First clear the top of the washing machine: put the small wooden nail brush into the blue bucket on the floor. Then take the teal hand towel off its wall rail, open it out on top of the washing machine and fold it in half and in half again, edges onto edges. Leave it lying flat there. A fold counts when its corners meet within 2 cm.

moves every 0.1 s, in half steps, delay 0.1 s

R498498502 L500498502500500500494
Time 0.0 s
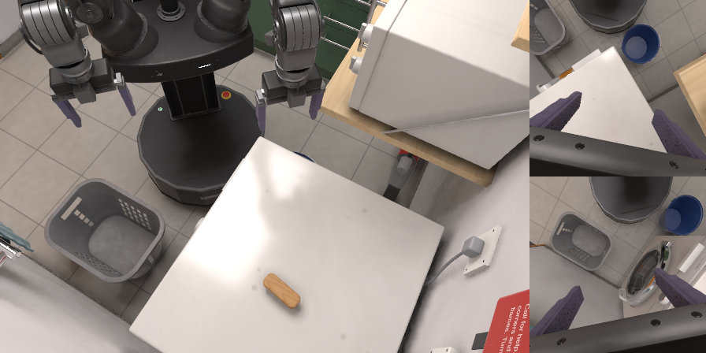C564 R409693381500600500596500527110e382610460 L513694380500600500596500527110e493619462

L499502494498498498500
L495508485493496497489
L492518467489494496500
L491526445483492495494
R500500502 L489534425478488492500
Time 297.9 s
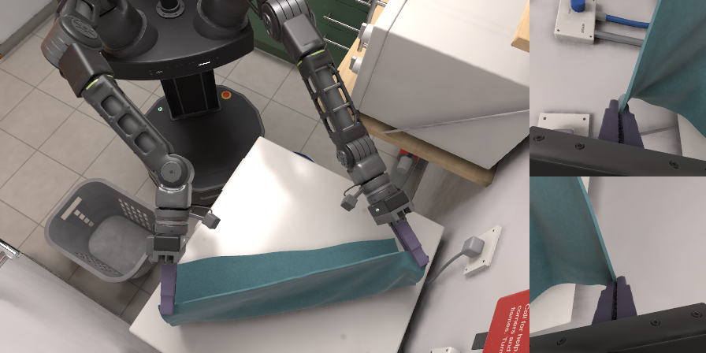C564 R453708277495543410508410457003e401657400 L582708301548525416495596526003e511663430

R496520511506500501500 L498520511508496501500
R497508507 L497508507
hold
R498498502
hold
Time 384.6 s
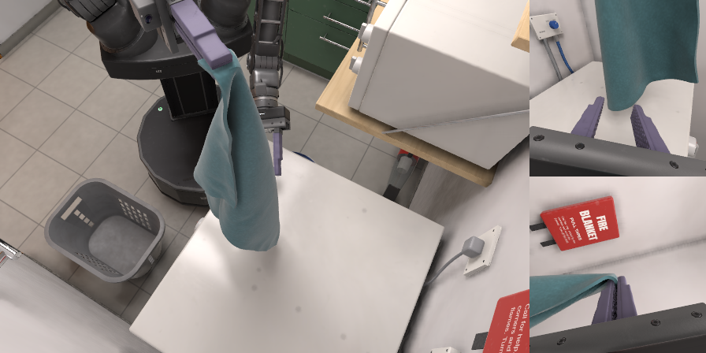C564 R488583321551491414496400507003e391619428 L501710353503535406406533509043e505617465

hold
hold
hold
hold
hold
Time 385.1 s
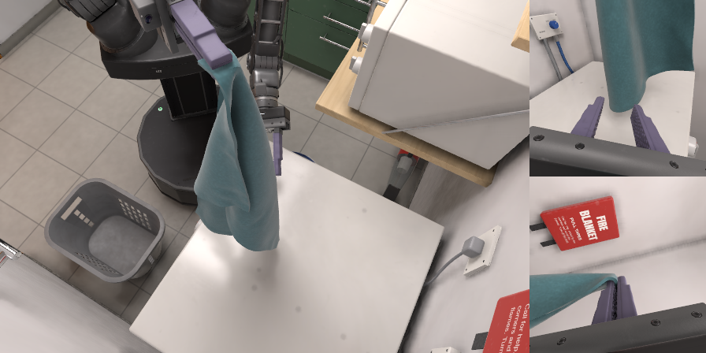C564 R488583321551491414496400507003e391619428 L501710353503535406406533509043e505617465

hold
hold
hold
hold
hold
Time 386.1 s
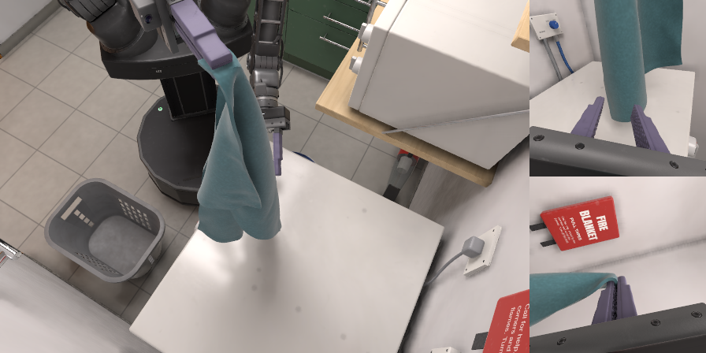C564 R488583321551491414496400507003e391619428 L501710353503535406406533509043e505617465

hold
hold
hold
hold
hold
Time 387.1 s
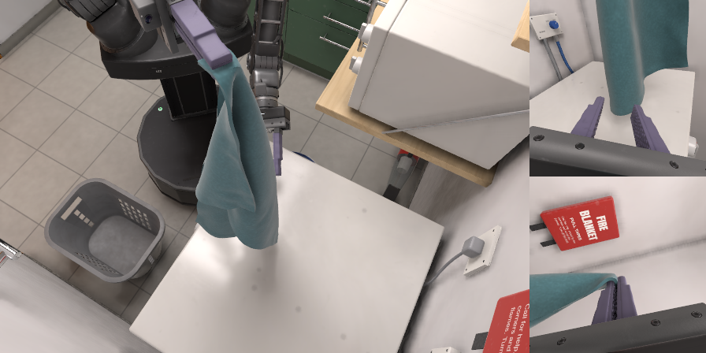C564 R488583321551491414496400507003e391619428 L501710353503535406406533509043e505617465

hold
hold
hold
hold
hold
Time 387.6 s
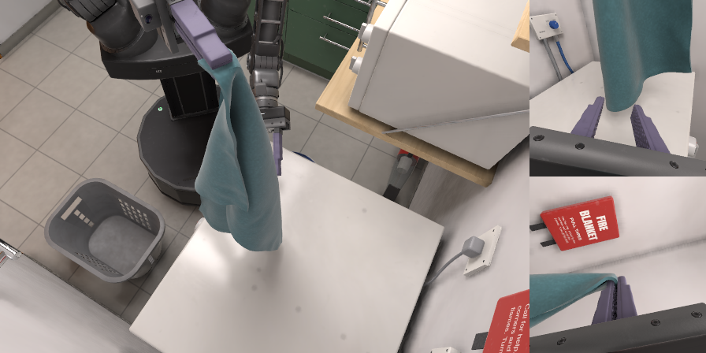C564 R488583321551491414496400507003e391619428 L501710353503535406406533509043e505617465

hold
hold
hold
hold
hold
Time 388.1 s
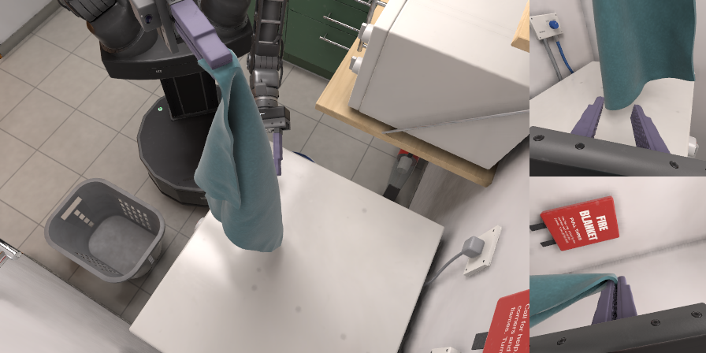C564 R488583321551491414496400507003e391619428 L501710353503535406406533509043e505617465

hold
hold
hold
hold
hold
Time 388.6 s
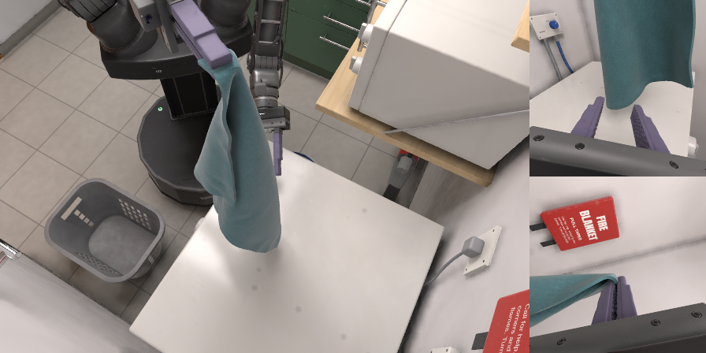C564 R488583321551491414496400507003e391619428 L501710353503535406406533509043e505617465

hold
hold
hold
hold
hold
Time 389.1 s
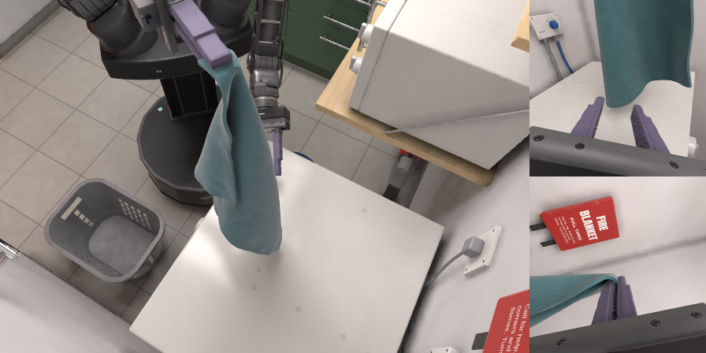C564 R488583321551491414496400507003e391619428 L501710353503535406406533509043e505617465

hold
hold
hold
hold
hold
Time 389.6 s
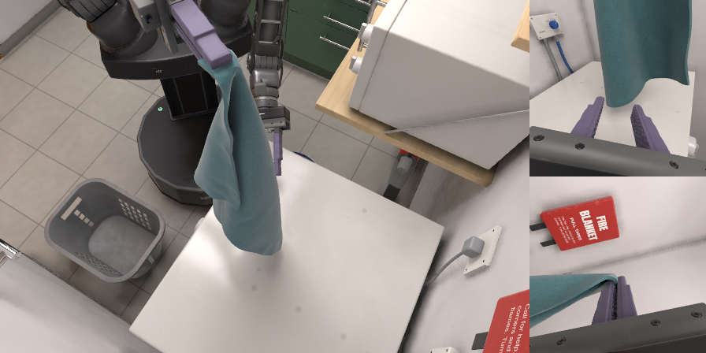C564 R488583321551491414496400507003e391619428 L501710353503535406406533509043e505617465

hold
hold
hold
hold
hold
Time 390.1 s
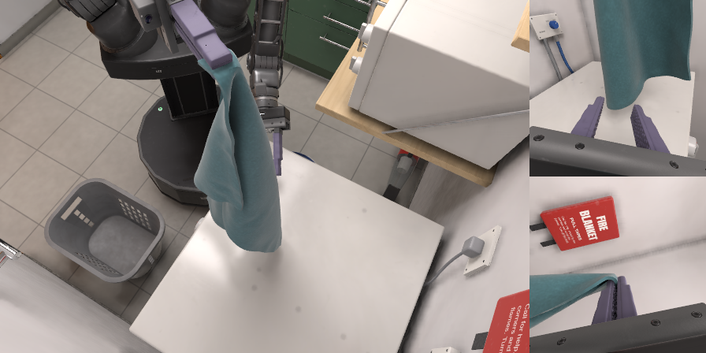C564 R488583321551491414496400507003e391619428 L501710353503535406406533509043e505617465

hold
hold
hold
hold
hold
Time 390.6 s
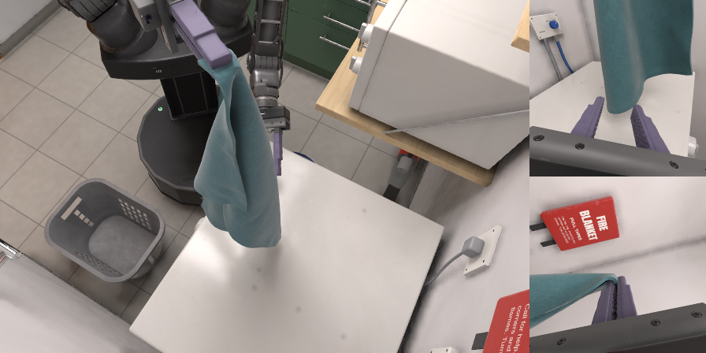C564 R488583321551491414496400507003e391619428 L501710353503535406406533509043e505617465

hold
hold
hold
hold
hold
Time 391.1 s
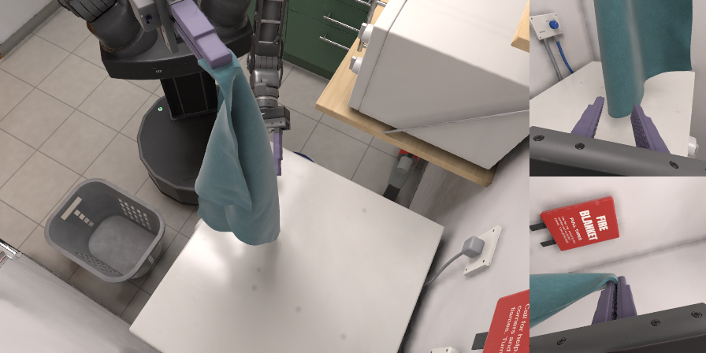C564 R488583321551491414496400507003e391619428 L501710353503535406406533509043e505617465

hold
hold
hold
hold
hold
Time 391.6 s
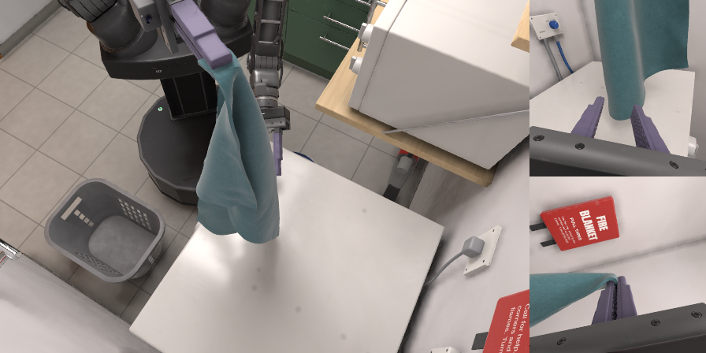C564 R488583321551491414496400507003e391619428 L501710353503535406406533509043e505617465

hold
hold
hold
hold
hold
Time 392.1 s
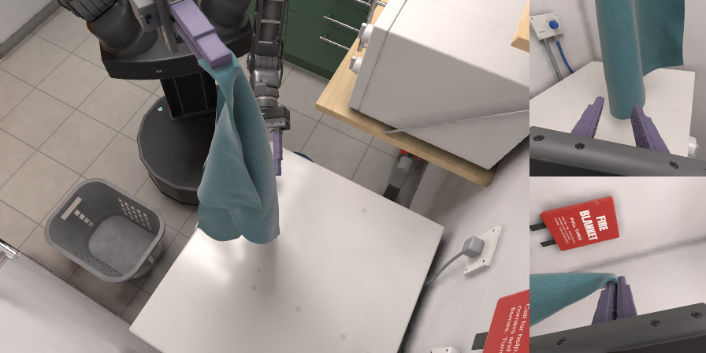C564 R488583321551491414496400507003e391619428 L501710353503535406406533509043e505617465

hold
hold
hold
hold
hold
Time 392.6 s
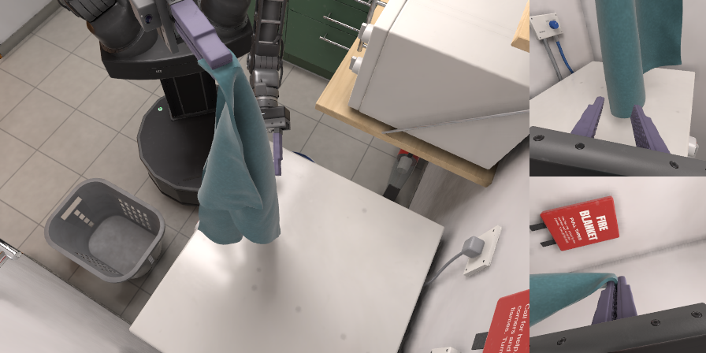C564 R488583321551491414496400507003e391619428 L501710353503535406406533509043e505617465

hold
hold
hold
hold
hold
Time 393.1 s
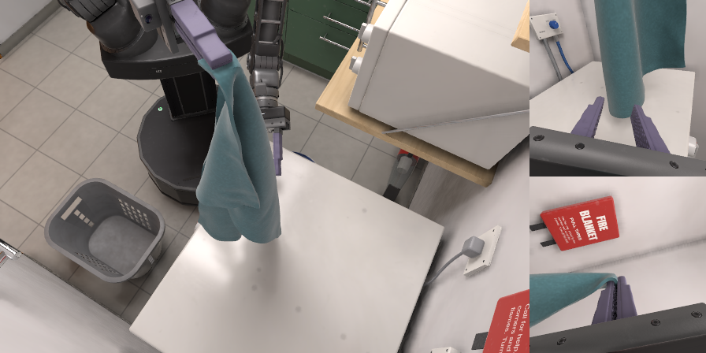C564 R488583321551491414496400507003e391619428 L501710353503535406406533509043e505617465

hold
hold
hold
hold
hold
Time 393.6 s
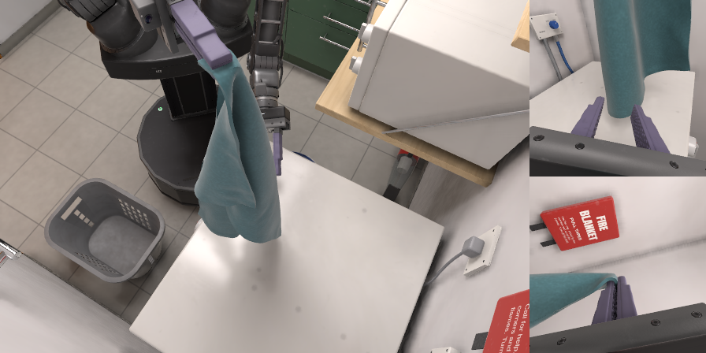C564 R488583321551491414496400507003e391619428 L501710353503535406406533509043e505617465

hold
hold
hold
hold
hold
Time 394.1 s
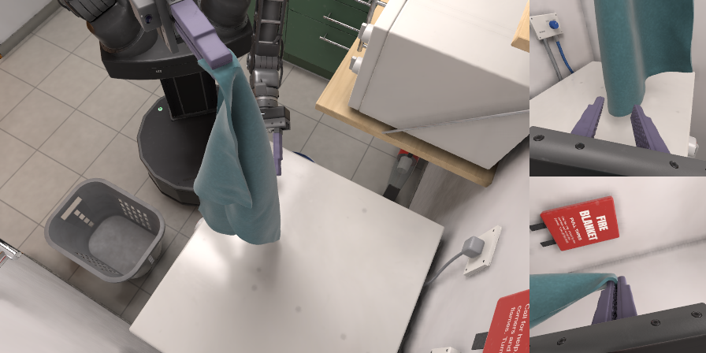C564 R488583321551491414496400507003e391619428 L501710353503535406406533509043e505617465

hold
hold
hold
hold
hold
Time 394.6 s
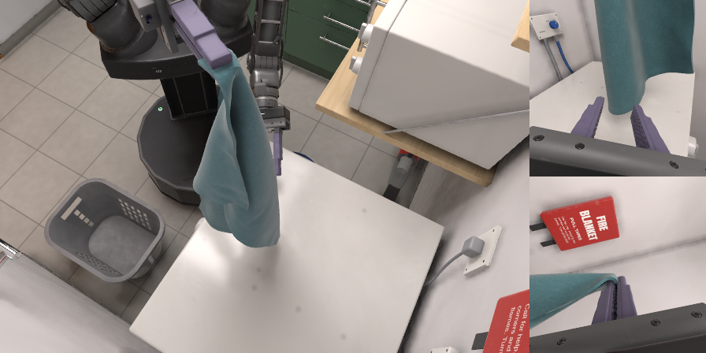C564 R488583321551491414496400507003e391619428 L501710353503535406406533509043e505617465

hold
hold
hold
hold
hold
